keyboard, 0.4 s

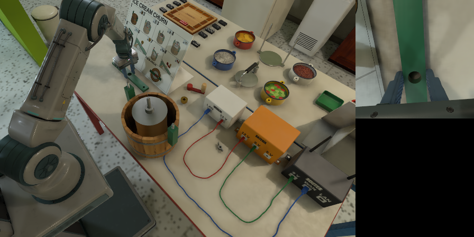R -221 768 769, 1 100 0, -72 0 -69, 36. Base. Camera 786, 3 84 54, 100 -4 0

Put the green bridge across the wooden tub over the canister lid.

> d10 r63 s25 x10
